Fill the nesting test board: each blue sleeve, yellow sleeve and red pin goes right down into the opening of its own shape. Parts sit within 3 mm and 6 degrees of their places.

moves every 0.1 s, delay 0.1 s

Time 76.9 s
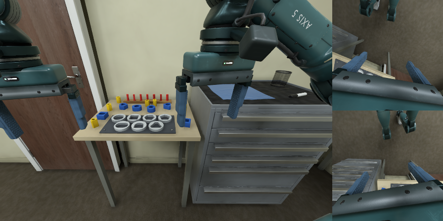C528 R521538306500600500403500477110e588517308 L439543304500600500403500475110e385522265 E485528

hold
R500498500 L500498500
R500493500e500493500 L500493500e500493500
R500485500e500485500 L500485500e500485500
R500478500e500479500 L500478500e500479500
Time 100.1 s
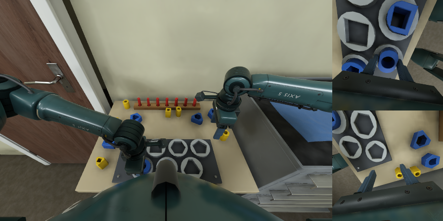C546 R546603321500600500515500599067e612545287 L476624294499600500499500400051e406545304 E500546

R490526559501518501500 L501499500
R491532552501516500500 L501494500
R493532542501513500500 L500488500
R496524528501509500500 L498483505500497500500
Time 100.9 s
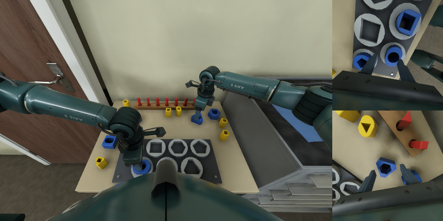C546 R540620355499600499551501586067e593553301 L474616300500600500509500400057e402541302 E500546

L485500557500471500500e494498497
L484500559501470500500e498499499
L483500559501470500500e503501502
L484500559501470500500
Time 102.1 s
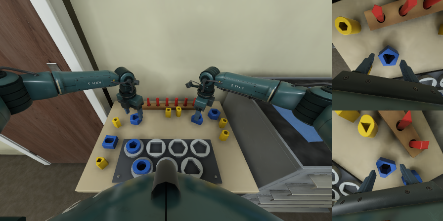C546 R540620355499600500551500586067e593553301 L459619355499600499588501453072e408544305 E500546

L500500500
R500501500
R499509499501500499500
R499516499501499499500
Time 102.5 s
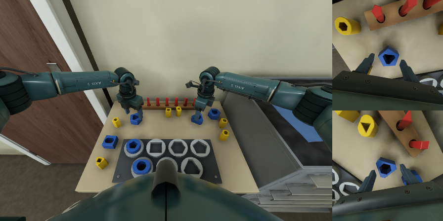C546 R540620355499600500551501586067e593553301 L459619355499600500588501453072e408544305 E500546

R499515499e498504500
R500510500500500500460e499501500
R499505500500500500460
R500502500500500500460
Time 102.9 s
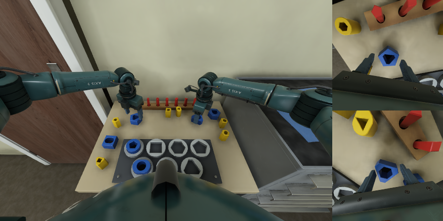C546 R540626355500600501550499586067e592555301 L459619355499600500588501453072e408544305 E500546

R500500500500500500460
R500500500500500500490
R500500500500500500490
R500500500500500500490
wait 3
R500499499
R499494497
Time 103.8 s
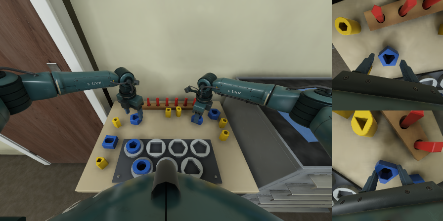C546 R540626355500600501550499586052e592555301 L459619355499600500588501453072e408544305 E500546

R498486493500498500500
R494477480500495500500
R491472465500492500500
R487481451500489500500
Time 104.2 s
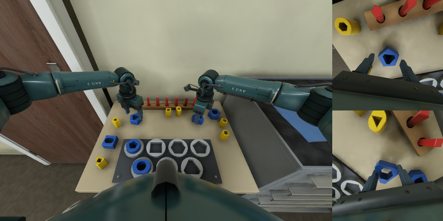C546 R538619349500600501546499589052e595553300 L459619355499600500588501453072e408544305 E500546

R484492442499487500500
R483499438498486500500
R483500437499485500500
R483501437499485500500
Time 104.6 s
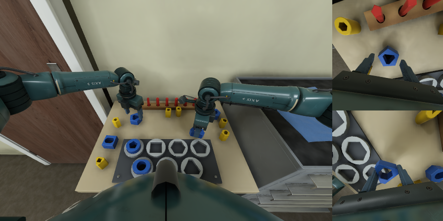C546 R532615328500600501531499595052e601551296 L459619355499600500588501453072e408544305 E500546

R484502438499486500500e498502501
R485503443499487500500
R487504453499488500500
R491508468499492499500
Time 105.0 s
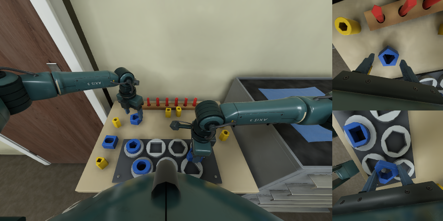C546 R525616302499600502510498599052e601552296 L459619355499600500588501453072e408544305 E500546

R495510483
R498506494500499500500
R499502498
hold
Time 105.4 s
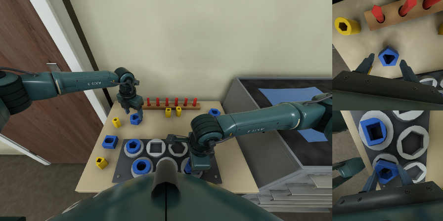C546 R522619293500600501503499600052e598555297 L459619355499600500588501453072e408544305 E500546

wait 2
R500501500
R499503500500500501500
R499505500
R500506500
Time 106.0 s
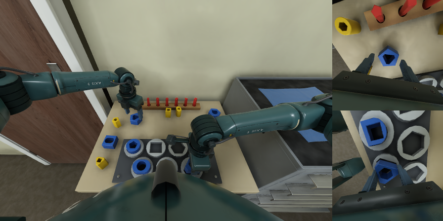C546 R522619293500600501503499600052e598556297 L459619355499600500588501453072e408544305 E500546

R501505500
R500505500
R500503500
hold
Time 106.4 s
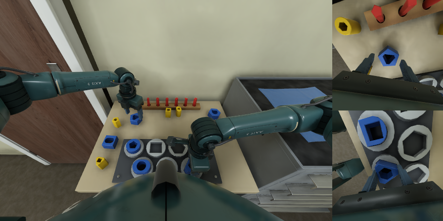C546 R522622293499600501503499600052e598557296 L459619355499600500588501453072e408544305 E500546

hold
R500504500 L501508499
R500507500 L501516499
R500506500 L500516499
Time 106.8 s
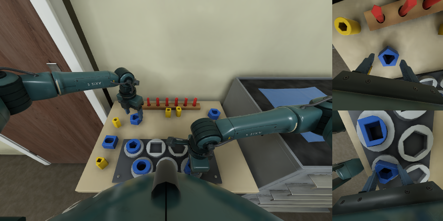C546 R522623293499600501503499600052e598558296 L460620355499600500588501453072e408545305 E500546

R500502500500500500514 L500510500500500500460
R500501500500500500512 L500505500500500500460
L500502500500500500460
L500500500500500500460
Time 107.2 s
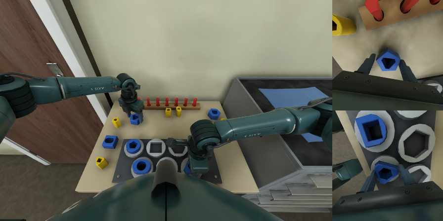C546 R522624293499600501503499600060e598558296 L460625355499600500588501453067e409547305 E500546

L500500500500500500490
L500500500500500500490
L500500500500500500490
hold
R500500499
R500495499
R501488501 L501499499
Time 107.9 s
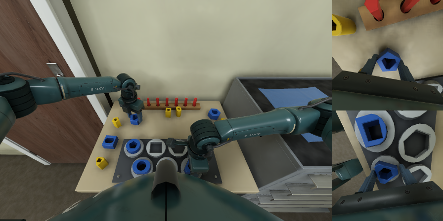C546 R522624293499600501503499600064e598558296 L460625355499600500588501453056e409547305 E500546

R503483506500503500500 L503494498500499500500
R507482512500506500500 L507487496500496500500
R515488526500512500500 L519478491500490500500
R522496539500519500504 L532473483500483500500
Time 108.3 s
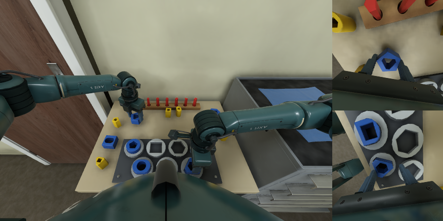C546 R525617297499600501509499600064e600555296 L462622353499600500590501457056e409546305 E500546

R528500548500523500500 L543479477500477500500e517487508
R531500552500525500500 L550489473499473500500e524491510
R532500554500526500500e511495492 L553497471499472500500
R532500555500526500500e506495496 L553500470500471500500
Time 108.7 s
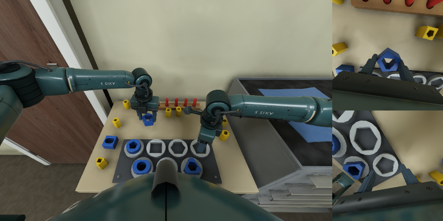C546 R537617317499600500542500591068e607552291 L481615343499600500599501490056e415541308 E500546

R531499554501526500500 L553499471500471500500
R531500554501526500500 L553500471500471499500
R531500554501526500500 L554500471500471499500
R531500554500525500500 L554500471499470499500
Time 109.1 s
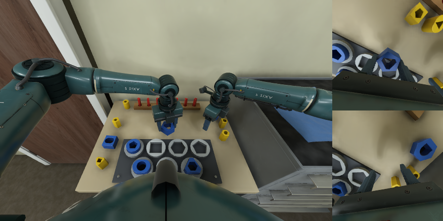C546 R551617341499600500573500568068e608551290 L503615330499600500595500532056e431542312 E500546

R528502548501523500500 L553500471499470500500
R523505540501519500500 L552500471500471500500
R515508527501513499500 L546502474500475500500
R507509515501507499500 L538505479500479500500
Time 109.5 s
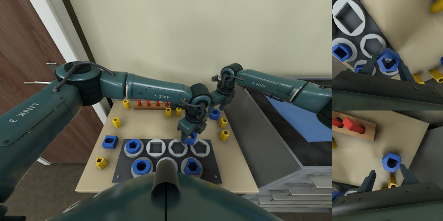C546 R562618359499600500591501541068e603552294 L526615318500600500573500568056e451543312 E500546

R502507505 L524507487500486500500
L513508493500493499500
L505506498500497499500
hold
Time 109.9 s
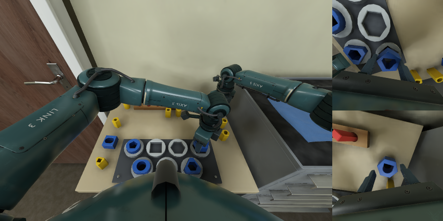C546 R563620362499600501592500538068e600553296 L535618313500600500560500580056e462546310 E500546

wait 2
L499500500
L499502501
L499504501
L500505500
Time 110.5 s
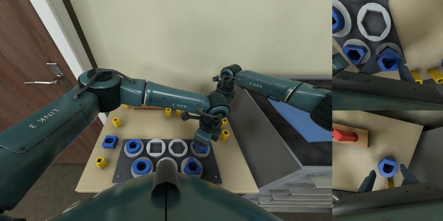C546 R563620362500600501592500538068e601553296 L535619313500600500559500580056e462547310 E500546

L500505500
L500505500
L500505500
hold
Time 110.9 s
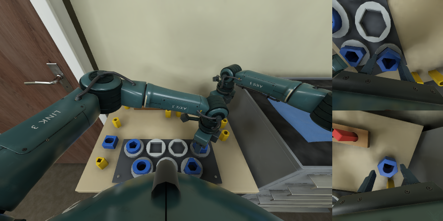C546 R563620362500600501592500538068e601553296 L535621313500600500559500580056e462548310 E500546

hold
hold
R500508500 L500504500
R500516500499501500500 L500507500
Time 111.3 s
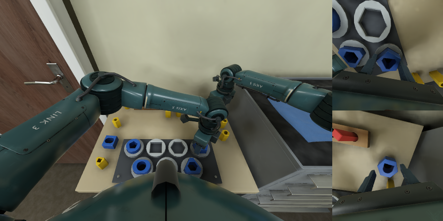C546 R563620362500600501592500538068e601553296 L535622313500600500560500580056e462548309 E500546

R500516500 L500506500
R500511500500500500460 L500502500501500500514
R500505499500500500460 L500500500501500500512
R500502500500500500460
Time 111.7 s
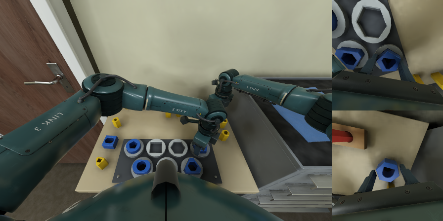C546 R563626362500600500593500538062e599555296 L535624313500600500559500580062e463549309 E500546

R500500500500500500460
R500500500500500500490
R500500500500500500490
R500500500500500500490 L500499500
L500494500
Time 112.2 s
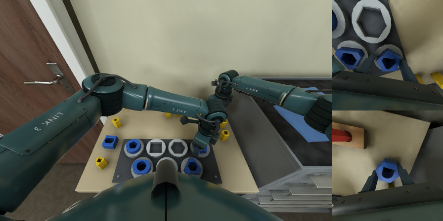C546 R563627361500600500593500538054e599556296 L535624313500600501559500580068e463549309 E500546

R500499500 L499488500
R499495499500498500500 L496483500500501500500
R497488497500495500500 L491482501500503500500
R492479493500486500500 L479488501500507500500
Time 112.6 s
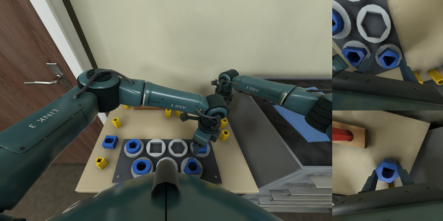C546 R563625361500600500592500540054e599555296 L534618313500600501560499580068e461547310 E500546

R486473487500475500500 L465496502500511500495
R479479480500463500500 L451500504500514500500
R474489476500455500500 L444500505499516500500
R472497474499450500500e500495501 L441501505499518500500
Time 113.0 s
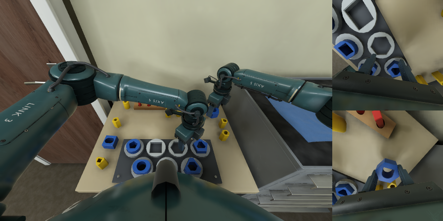C546 R557617356500600501573500568054e602551295 L520616314500600501571499570063e447543312 E500546

R471499473499448500500e499494502 L440501504500518501500
R471500473499448500500 L440500504500518501500e445492490
R471500473499448500500 L440500504500518501500e445491485
R471500474500448500500 L441500505500518500500e448491481
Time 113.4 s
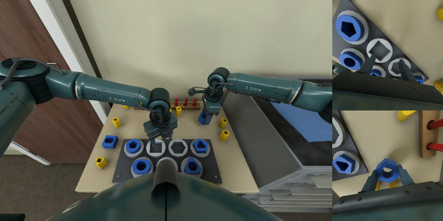C546 R545616345500600500506500600054e602549295 L495616316500600500587500549063e423541310 E500546

R471501473500448500500 L441501505500518500500
R472499473499448500500 L441500505500518501500
R471500473499448500500 L440500504500518501500
R472500473500448500500 L441500505500518501500
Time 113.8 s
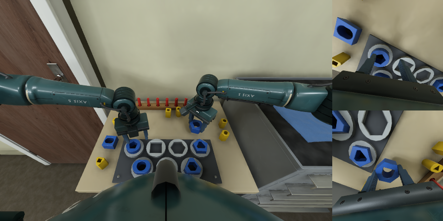C546 R531616332500600500427500569054e599549298 L466616319500600500598500521063e400538301 E500546

R472500473500448500500 L443501505500517500500
R472499474499448500500 L449503504500516500500
R472500475499450500500 L458506503500513501500
R475503477499456500500 L472508503500509501500
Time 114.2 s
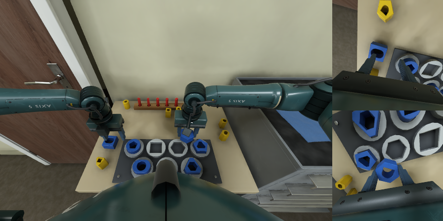C546 R519616321500600501400500499054e593549301 L443617321501600500600499497063e383538286 E500546

R480506481500463500500 L485508501e495500493
R487508488500476500500 L495505500500502500500
R493508494500488500500 L499502500
R498505498
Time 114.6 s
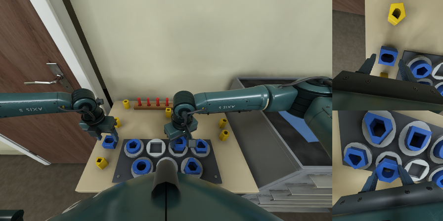C546 R511618314500600501411500454054e586550304 L437620321500600500600500490063e379538282 E500546

R500502499500499500500
R500500500
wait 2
R500501499
R500503498
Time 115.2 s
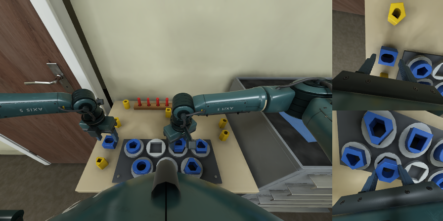C546 R511619313500600501412500452054e585550305 L437620321500600500600500490063e379538282 E500546

R500504498500500501500
R500505500
R500506500
R500506500
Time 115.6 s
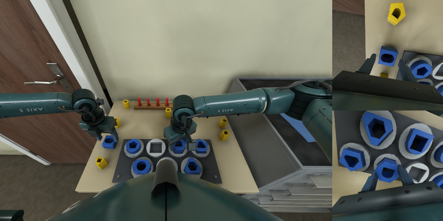C546 R511620313499600501412500452054e586552304 L437620321500600500600500490063e379538282 E500546

hold
hold
hold
R500504500 L500507500500499501500
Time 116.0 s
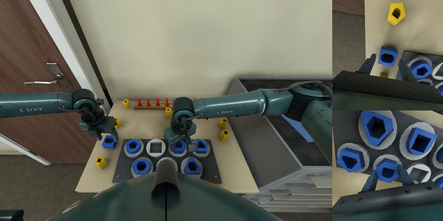C546 R511622313499600501412500452054e586552304 L437620321500600500600500490063e379538282 E500546

R500507500 L501514500
R500506500 L501515500
R500502500500500500514 L500510501500500500460
R500501500500500499511 L500505501500500500460
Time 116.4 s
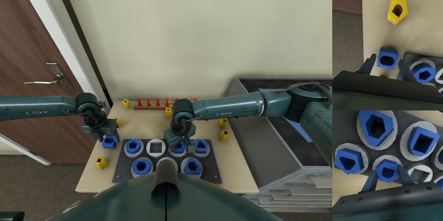C546 R511624313499600501412499452054e585553304 L438624321499600500600501491063e380540283 E500546

L500502500500500500460
L500500500500500500460
L500500500500500500490
L500500500500500500490
R500501501500500500500 L500500500500500500490
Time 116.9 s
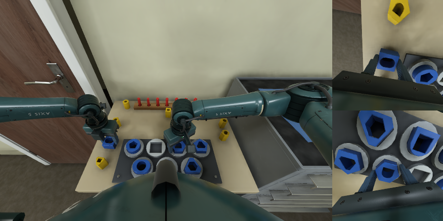C546 R511624313500600500412500452064e585553304 L438625321499600500600501491048e381541283 E500546

R500496501
R500489502 L500499500
R501478507500501500500 L502494500
R502472516500503500500 L508486499
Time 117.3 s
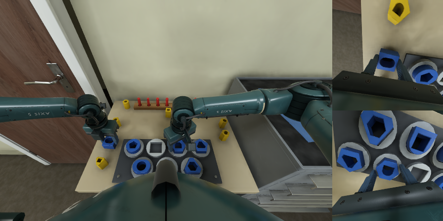C546 R511621313500600500412500452065e585552304 L438625321499600500600501491048e381541283 E500546

R503478532500506500500 L522474497500499500500
R503489546500508500475 L538467495500498500500e515484518
R504497555500509500500 L551476494500498500500e527487529
R505499559500510500500 L560488492500497500500e540494537
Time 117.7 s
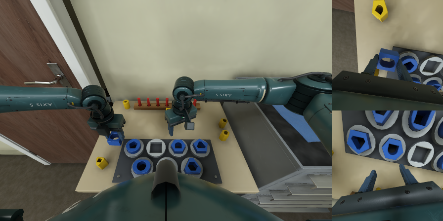C546 R512613329500600500408500461059e585548305 L449614320499600501600501493048e384537287 E500546

R505500561501510500500 L564496492499497500500e548500539
R505500559501510500500 L563500492500497500500e550502535
R504502553501509500500 L558506492500497499500e550505529
R503505545501508500500 L550512493
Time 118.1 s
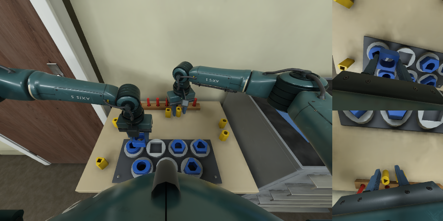C546 R514614354500600499403500475040e576548308 L476613316498600500600502498048e403536303 E500546

R502508530501505500500 L534513496500499499500
R501510515 L518512498
R500506506501501500500 L506507499
hold
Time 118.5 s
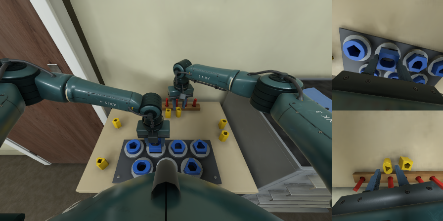C546 R515618364500600499402500481040e567550310 L489619314499600500600501499048e418540309 E500546

hold
L500500500
hold
L500501500
L500503500
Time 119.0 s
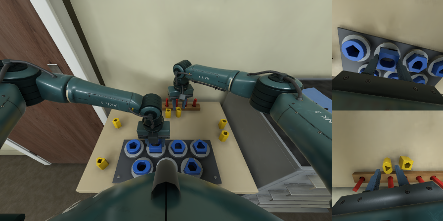C546 R515618365500600500402500481040e567550310 L489619314499600500600501499048e418541309 E500546

L500504500
L500505500
L500506500
L500506500
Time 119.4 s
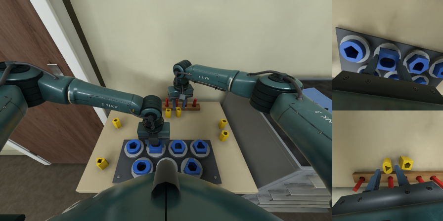C546 R515618365500600500402500481040e567550310 L489621314499600500600501499048e418542309 E500546

L500504499
hold
L500500500
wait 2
L500503500
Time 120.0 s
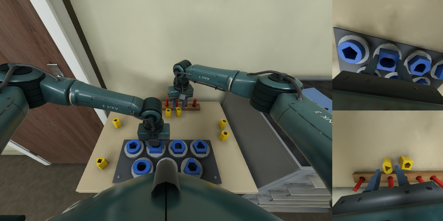C546 R515618365500600500402500481040e567550310 L488623314499600500600501499048e418543309 E500546

L500507500
L500506500
R500501500 L500503500500499500514
R500506499 L500501500500499500512
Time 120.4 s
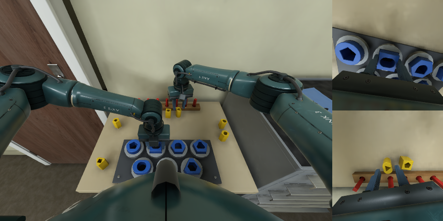C546 R515618365500600500402500481040e567550310 L488625314499600500600501499048e419544309 E500546

R500513499501501500500 L500501500500500500500
R500514499
R500511500500501500460
R500506500 L500495500
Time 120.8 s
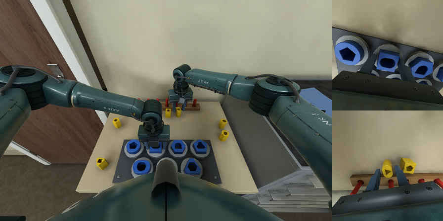C546 R515622364500600501402500482040e567552309 L488625314499600500600501499060e419544309 E500546

L500489500
L497479505500498500500
L492472511500496500500
L484476523500491500500
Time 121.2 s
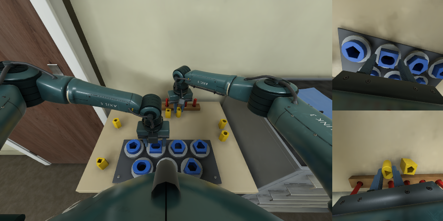C546 R515623364500600501402500483025e566553309 L488618316499600500600501501060e418542309 E500546

L475488536500486500486
R499496499500501500500 L469497545500483500500
R498490497500503500500 L465500550500481500500
R493477488500512500500 L464500551500481500500
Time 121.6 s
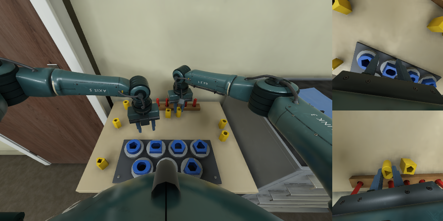C546 R515622364500600501401500484025e566553309 L477614331499600500598500522046e410539306 E500546

R487466476500523500500 L464500552500481500500
R481468464500534500500 L466500549500481500500
R477478456499543500500 L467501547500482500500e504501503
R475488452499547500500 L468501547501482501500
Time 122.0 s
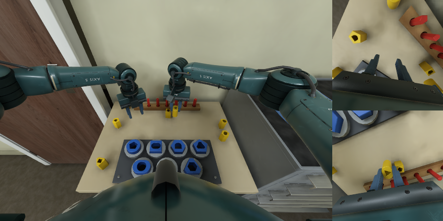C546 R509610352500600501403500522025e571547309 L462614353500600499587500549046e408540305 E500546

R474495450499549500500 L467500548501482501500
R474499450499549501500 L470501544501483500500
R473500450499550501500 L473504540501485500500
R474501452500548500500 L478506532500488500500
